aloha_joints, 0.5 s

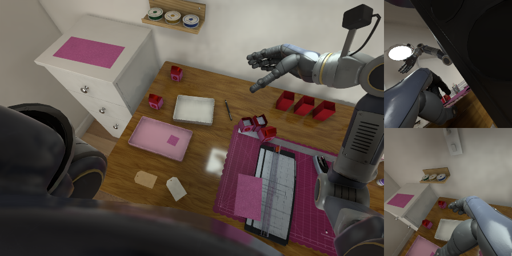R joints 26 45 -31 112 64 -91 56, 449 -21 1159, -22 78 -59, 98 19 -11, 96, tips 15 -12 123, 21 106 124, 4 106 125, -13 107 122, -28 104 102. L joints -10 -44 4 52 129 -98 -172, 27 46 765, 45 -77 -44, -22 38 -90, 14, tips 15 -26 125, 15 -67 125, 6 -44 74, -10 -40 66, -22 -39 60. Torso joints 631. Camera 91 21 1473, 44 15 -89, 32 -95 0
[-0.178, -0.770, 0.077, 0.901, 2.250, -1.719, -3.007, 0.15, 0.015, -0.026, 0.125, 0.015, -0.067, 0.125, 0.006, -0.044, 0.074, -0.010, -0.040, 0.066, -0.022, -0.039, 0.060, 0.458, 0.779, -0.549, 1.950, 1.117, -1.583, 0.971, 1.00, 0.015, -0.012, 0.123, 0.021, 0.106, 0.124, 0.004, 0.106, 0.125, -0.013, 0.107, 0.122, -0.028, 0.104, 0.102, 0.631]

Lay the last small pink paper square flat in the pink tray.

[-0.143, -0.644, 0.167, 0.778, 2.154, -1.842, -2.962, 0.15, 0.015, -0.026, 0.125, 0.015, -0.067, 0.125, 0.006, -0.044, 0.074, -0.010, -0.040, 0.065, -0.021, -0.039, 0.060, 0.457, 0.781, -0.548, 1.950, 1.118, -1.584, 0.972, 1.00, 0.015, -0.012, 0.123, 0.021, 0.106, 0.124, 0.004, 0.106, 0.125, -0.013, 0.107, 0.122, -0.028, 0.104, 0.102, 0.630]
